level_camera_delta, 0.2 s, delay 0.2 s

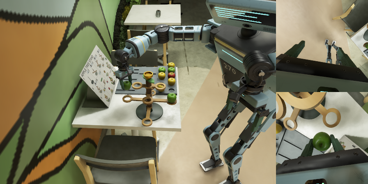R -120 861 1180, 6 100 -6, -74 1 -67, 54. L 331 572 568, 0 100 0, -39 0 92, 110. Base. Camera 1749, -3 61 79, 100 5 0

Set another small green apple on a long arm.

R466495459500464500491 L500500500500500500500 B500500500
